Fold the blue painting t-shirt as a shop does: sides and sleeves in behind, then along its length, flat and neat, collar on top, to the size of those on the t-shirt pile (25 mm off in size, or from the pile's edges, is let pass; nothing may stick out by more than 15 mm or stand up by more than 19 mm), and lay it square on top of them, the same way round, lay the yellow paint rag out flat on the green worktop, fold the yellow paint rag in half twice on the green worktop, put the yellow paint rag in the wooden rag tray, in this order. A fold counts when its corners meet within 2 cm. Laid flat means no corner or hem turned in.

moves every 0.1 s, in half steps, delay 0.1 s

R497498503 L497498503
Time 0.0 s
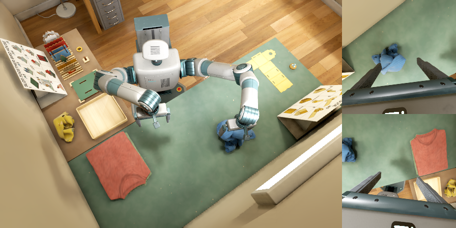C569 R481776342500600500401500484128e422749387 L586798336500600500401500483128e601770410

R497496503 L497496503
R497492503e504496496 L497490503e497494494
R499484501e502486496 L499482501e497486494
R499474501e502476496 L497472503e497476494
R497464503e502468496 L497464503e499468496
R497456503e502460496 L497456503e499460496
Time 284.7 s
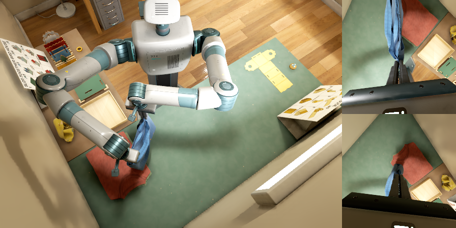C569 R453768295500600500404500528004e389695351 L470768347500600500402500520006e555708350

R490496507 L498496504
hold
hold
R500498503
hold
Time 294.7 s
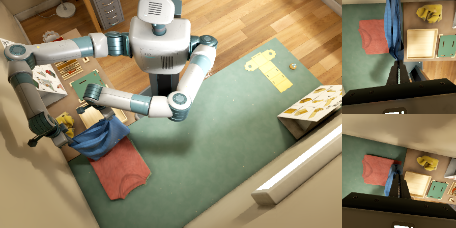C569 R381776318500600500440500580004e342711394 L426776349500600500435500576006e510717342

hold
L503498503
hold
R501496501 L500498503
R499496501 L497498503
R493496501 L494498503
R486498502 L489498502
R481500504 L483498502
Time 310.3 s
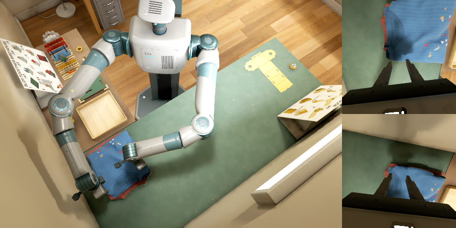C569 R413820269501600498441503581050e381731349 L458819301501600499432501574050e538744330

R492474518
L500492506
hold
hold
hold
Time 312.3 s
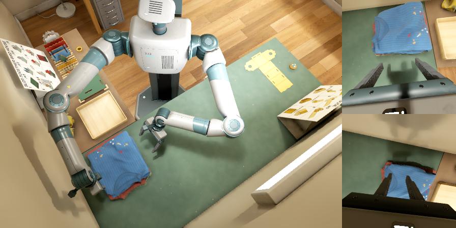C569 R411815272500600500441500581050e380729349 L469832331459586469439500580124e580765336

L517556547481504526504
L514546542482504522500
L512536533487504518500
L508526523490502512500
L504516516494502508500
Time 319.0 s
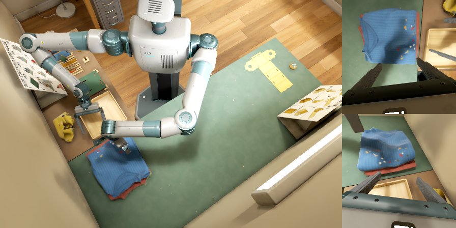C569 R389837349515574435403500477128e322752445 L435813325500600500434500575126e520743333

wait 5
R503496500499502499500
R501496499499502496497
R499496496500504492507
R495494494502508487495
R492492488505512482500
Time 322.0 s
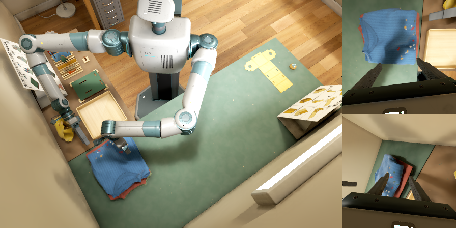C569 R378836329544557431449580533072e322752443 L435813325500600500434500575126e520743333

R502504493503508486500
R500502492503508486500
R500500494502506487500
R502498496
hold
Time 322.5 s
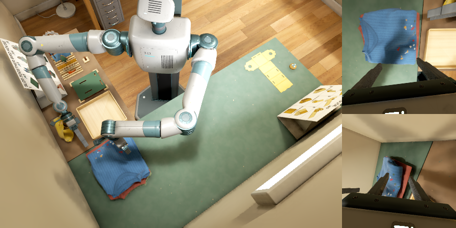C569 R378838327546555430458583537072e322752440 L435813325500600500434500575126e520743333

hold
hold
hold
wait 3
Re501508501
hold
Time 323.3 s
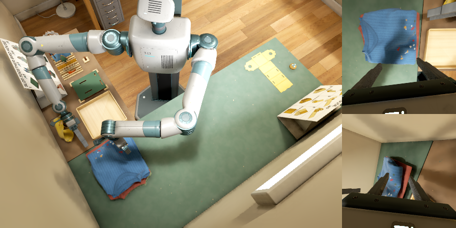C569 R378838327546554430459583537072e322753440 L435813325500600500434500575126e520743333

hold
hold
hold
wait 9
Re500498494
Re500498494
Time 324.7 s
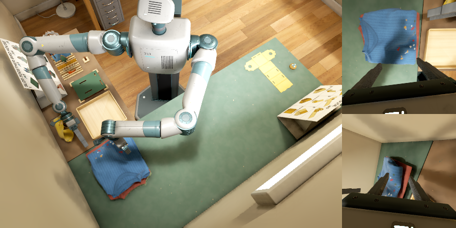C569 R378838327546554430459583537072e322753441 L435813325500600500434500575126e520743333

Re500500494
Re500500497 L503498503
Re500502497
Re500500497
Re500500497
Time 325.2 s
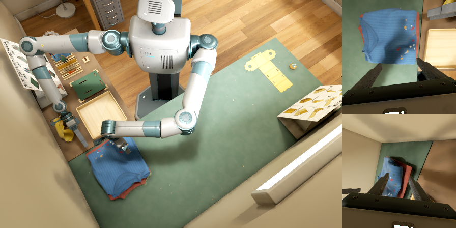C569 R378838327546554430459583537072e322753441 L435813325500600500434500575126e520743333

Re500500497
Re500502497
Re500502497
Re500500497
Re500500497
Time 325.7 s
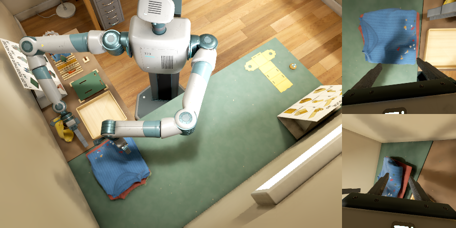C569 R378838327546554430459583537072e322753441 L435813325500600500434500575126e520743333

Re502500496
Re500500494
Re500500494
Re500502497
Re500502497
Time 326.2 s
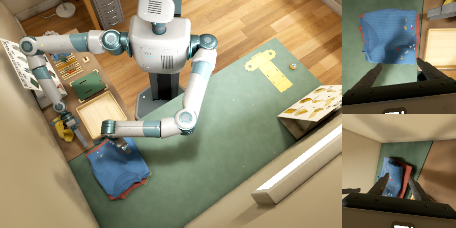C569 R378838327546554430459583537072e322753441 L435813325500600500434500575126e520743333

Re500502497
Re502530517
Re502532520
Re502536520
Re503538521
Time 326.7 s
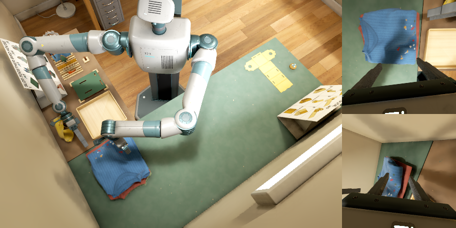C569 R378838327546554430459583537072e322753441 L435813325500600500434500575126e520743333

Re503540524
Re505544526
R503496500499502499496e500502497
R502500496500506492500
R499504490503510483500
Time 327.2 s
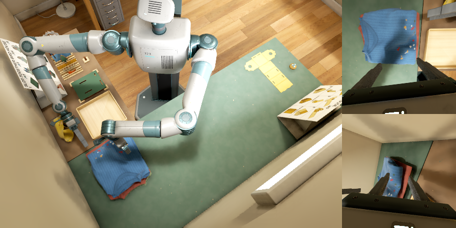C569 R378838327546553429460584537068e322753441 L435813325500600500434500575126e520743333

R498506489505512479500
R499506490502510482500e502528496 Le494506500
R499500493500506489500e502518496 Le494496500
R503498497499504493503e515586546 Le496484498
R503500500499502496500e517586544
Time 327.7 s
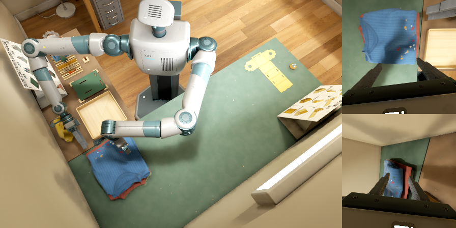C569 R377838325547551428471586542071e322758441 L435813325500600500434500575126e520744334

R503502500497502497495e515588546
Re517584547
Re515582549
R503498503e515582549
Re515582549
Re515582549
Re515582549
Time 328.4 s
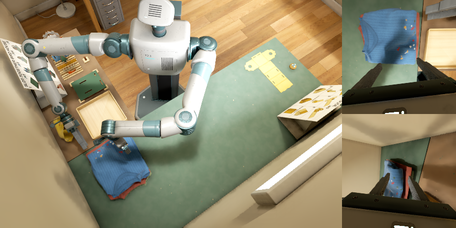C569 R377839324548551428472586542066e322758441 L435813325500600500434500575126e520743334

Re515582549
Re515582549
R503498503500500500500
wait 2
R510502496
R519508488
R526514481
R528514477
R523512478
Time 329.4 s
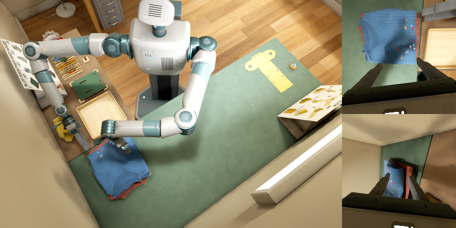C569 R381841322548551428472586542066e322762438 L435813325500600500434500575126e520743334

R519510482e505524476
R515508484
R513510485500500500490
R512508486
R509510492500500500489
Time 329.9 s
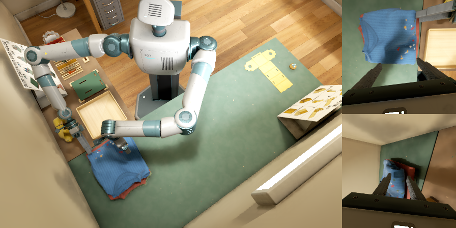C569 R384844317548551428472586542056e323766433 L435813325500600500434500575126e520743334

R504510496
R504512499500500500490
R504512499
R504512499499500501488
R504512499
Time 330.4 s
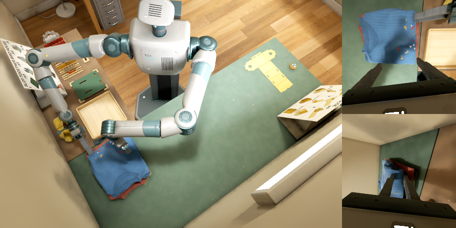C569 R384847317548551428472586542023e324769432 L435813325500600500434500575126e520743334

R503510500500502500490
R503510500
R503508500500500500494
R504508499500500500494
R504508499500500500495
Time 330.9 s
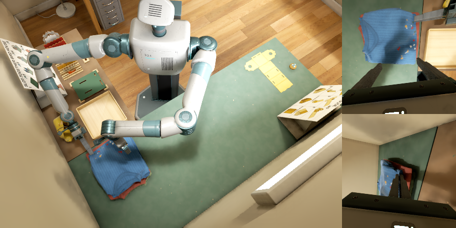C569 R385850316548551428472586542004e324771432 L435813325500600500434500575126e520743334

R503506500
hold
R500504503
hold
R500502506
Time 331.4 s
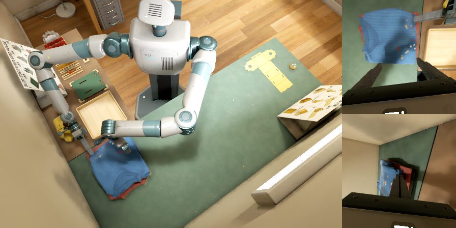C569 R385850316548550428473587542002e324772432 L435813325500600500434500575126e520743334

R498500510
R495496513
R494494514
R492492515501500501500
R494492514
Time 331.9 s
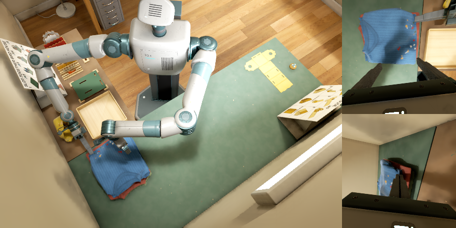C569 R384849318548550428472586542002e324771434 L435813325500600500434500575126e520743334

R495494513
R494496511
R494500511
R494502511
R495502513
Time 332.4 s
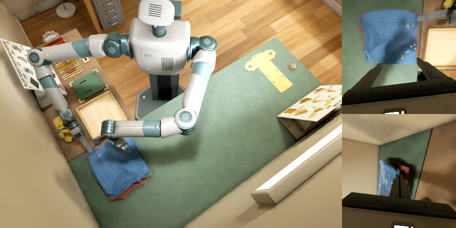C569 R382849320548551428472586542002e324770436 L435813325500600500434500575126e520743334

R495502513
R497500511
R497500508
hold
hold
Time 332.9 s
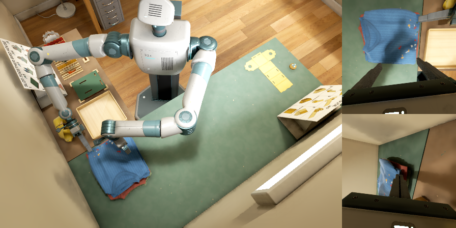C569 R382850321548551428472586542002e324771438 L435813325500600500434500575126e520743334

hold
hold
R501496501501500501514
R503492500500500500520
R503488500
R501484504499500501504
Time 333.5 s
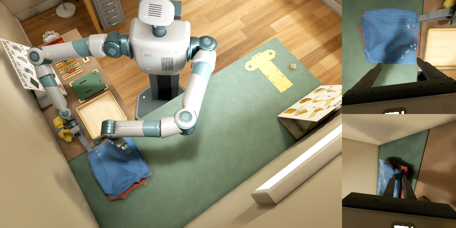C569 R381849321548551428472586542022e324770437 L435813325500600500434500575126e520743334

R497476511
R492470518500500500504
R489466521500500500500e495478524 L506498500
R491462517 L507500496500500500495
R498470510501498501500 L509500495
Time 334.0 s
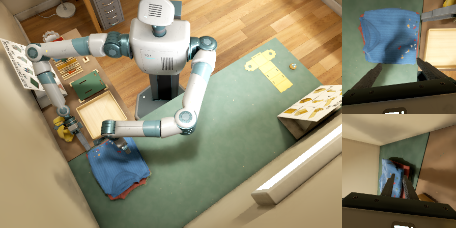C569 R380844324547551428472586542030e323765441 L435813324500600500434500575121e520743334

R503476500506498503500 L509500495
R504486496507498504500 L509500495
R503486494507500504505 L509500495
R504488496507500504500 L509500495
R507486496507500504497 L507500496
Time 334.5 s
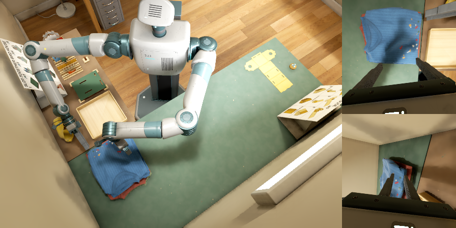C569 R380840323547555431469584546035e322761440 L436814323500600500434500575121e521743333

R507486493507500504500 L507500496500500500493
R512480483511500509500 L515504489
R517472471517500512504 L523506481500498500491
R523462460521500516500e506528454 L529508476
R524458456523500516500 L532506473499498501493
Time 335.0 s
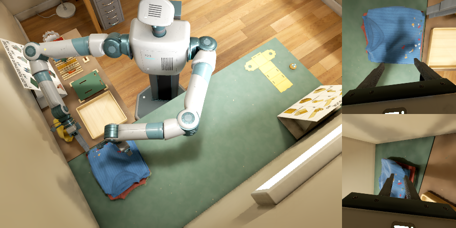C569 R382836319543564437464577553036e323764435 L439815319500600500433500575108e524744333

R524456456523500516500 L531506471
R523456457523500516504 L529508473500500500493
R527456456523500516500 L528508471500500500500
R529458451525500518500 L531506471500500500494
R534468446525498518500 L531506471
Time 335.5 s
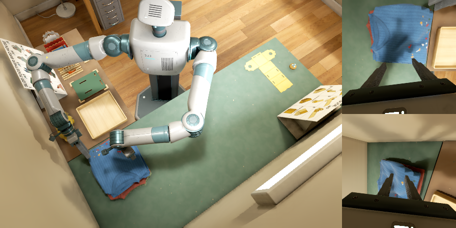C569 R387827308535579450455561566040e326771418 L445817313500600500433500574088e529746331

R539478442523498519500 L531506471500498500493
R543488441525498521500 L531510471
R543492438525498521503 L528510471500498500495
R543494435526498519500 L526512475
R542494434526498519500 L524514475497500500495
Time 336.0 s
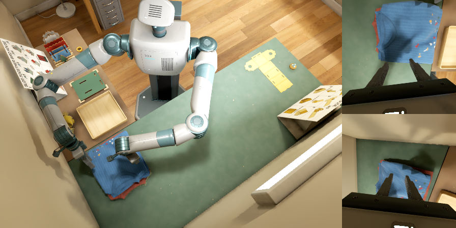C569 R395824295524591467447541574043e339777390 L451819306500600501433500574076e533747331

R542494434523498519500 L524516475
R543496435523498519500 L524518475500500500495
R543498438523498519500 L522518477500500500500
R543500441525498521505 L521518478500500500495
R540504446519500518500 L519518477
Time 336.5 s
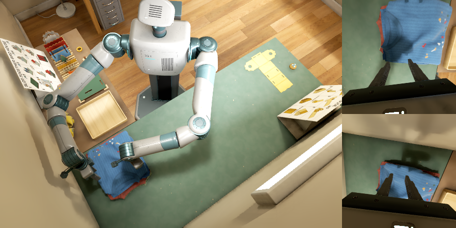C569 R404824280512598486442518579049e359774365 L456823301500600500433500574060e536750330

R536508450515500513497 L519518477500500500495
R530514456510500510500e580484439 L519518477
R528520457508500509500 L519516479499500501495
R527524458507500507500 L521518478
R530524459507500507500 L521518478499500501495
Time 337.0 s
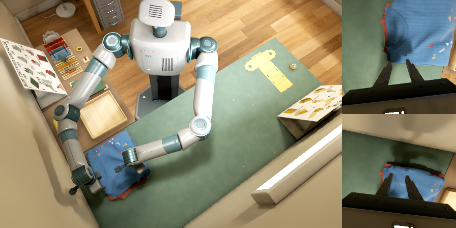C569 R411828270504600496441506580046e376771351 L459828295500600500433500574050e537752330

R528522460507500507500 L521520478500500500500
R528522463508500509500 L521518478
R519514474 L515514484
R513504488 L509506492
hold
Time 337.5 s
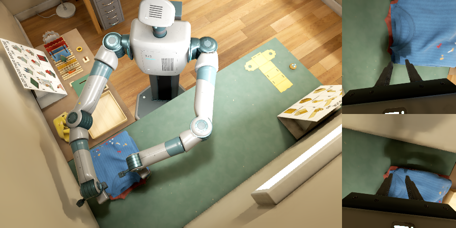C569 R415832262500600501440499580046e391769344 L463832290500600500433500574045e538755330

R503498503
hold
hold
R503514500501502501500 L506514500503500503503
R500530500503506503503 L507530502505502506496
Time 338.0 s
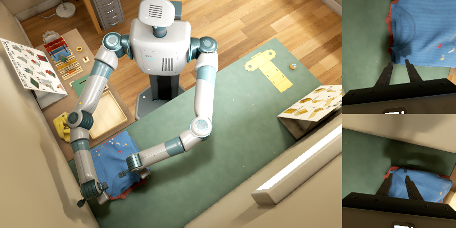C569 R415833262499600501441499580046e392769344 L463832290500600500433500574049e538755330

R500544497504508504500 L508542500508504509500
R500546497504508504496 L507544499510504510500
R500546497504508504500 L509542497511504509500
R500544497504508504500 L507542499510504507500
R500536500 L506536500505502506500
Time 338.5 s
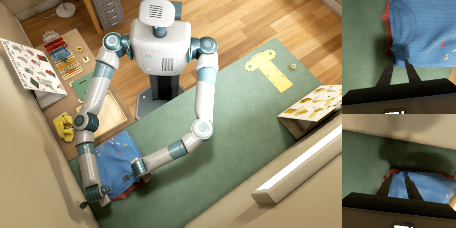C569 R415843261497600505446494584045e400772342 L464841290494599508435490575041e540763330

R500528503 L504530502503502503503
R498524504 L504524502
R498522504 L501522501500500500495
R500518506 L500520503
R501514504 L500514503
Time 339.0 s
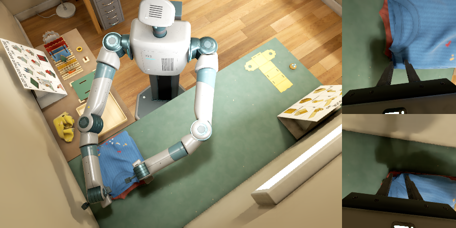C569 R415849260496600505446494584045e403775341 L464848290493599510436488576040e539767331

R501510504 L503510503
R501508504 L503510503
R503504506
R503500506500500500493 L500502503499500501494
R501498507
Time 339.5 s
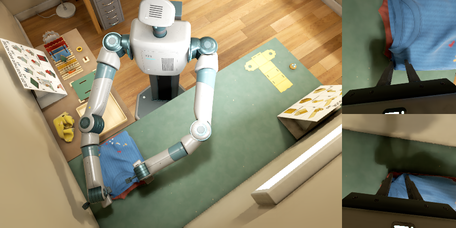C569 R415851261496600505446493584038e403776341 L464850290493599509436488576040e539768331

R500498508500500500494 L500498506500500500490
R500498511 L498498507
R500498511499500499493 L497498508500500500490
R497498511 L498498507500500500493
R498498510500500500494 L498498507500500500490
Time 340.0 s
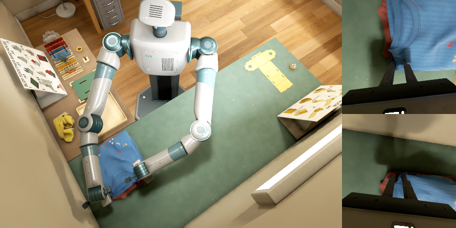C569 R414851262497600505446494584025e401777342 L463850291492599509436488576022e539768331

R497498511 L500498508500500500495
R498498510500500500494 L497498508500500500492
R497498511 L498498507
R497498511500500500495 L497496508500500500497
R497498511 L497496508
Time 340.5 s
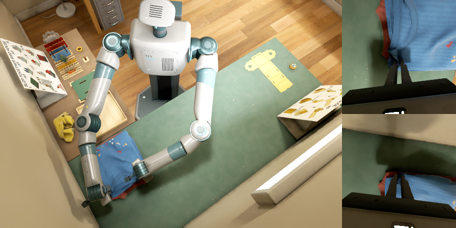C569 R413851263497600505446494584007e398777343 L463850292493599509436488576007e539768331

R498498510500500500495 L497496508500500500495
R498498510
R498498510 L498498507
hold
R500496506 L498496504
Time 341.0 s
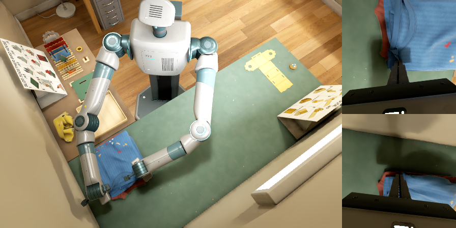C569 R412851264497600505446494584004e396778344 L462850293493599509436488576003e539768331

R500488506e501490499 L500488506497500500500
R500476508497498500500 L498476507496500498500
R498466510 L498466510494500497500
R500460511497498497500 L497462511495500494500
R500460508497498497500 L497462511495500494500
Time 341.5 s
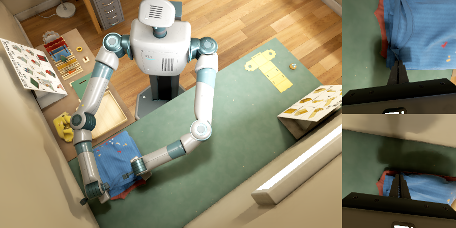C569 R412847265497600504446495584003e391776345 L461845294494600506435492576003e539765330

R500462508497498497500 L498462510495500494500
R498462507497498497500 L500462508493500496500
R498462507497496497500 L498462510493500496500
R498462507 L497462508493500496500
R498464507497498497500 L494464508495500494500
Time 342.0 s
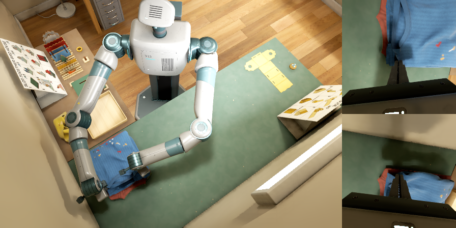C569 R411839266499600502444498583003e386773347 L460837295498600501435498576003e539759330

R501474507 L497476506
L500486506
R503494503 L503494503
hold
hold
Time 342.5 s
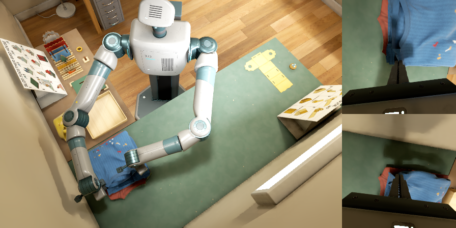C569 R411836267500600501444499583003e385773347 L460835296500600500435500576003e537757330

R503496503499500501500
hold
hold
hold
R501494504 L501494504
R498488507 L500490506
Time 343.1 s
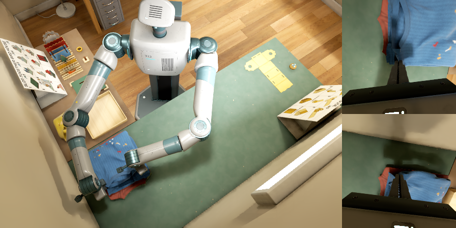C569 R411836267499600501444499583003e384773347 L460834296500600500435500576003e537757330

R495478513 L495480513
R491466517 L494470520
R489454524 L489456527
R486444529 L485444531500502500500
R482432536e466470513 L480430538
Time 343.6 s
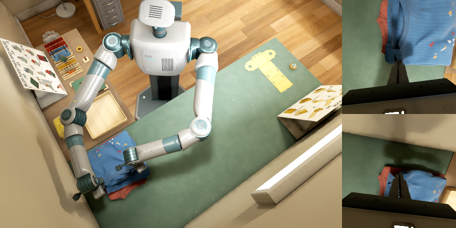C569 R409830269499600500444499583003e379770350 L458829299500600500435500576003e537753330

R479422542 L479422545
R474414543 L477418549500502500500
R473414544 L476418550
R470416547e460452521 L473422550
R470422550e455444525 L470426553
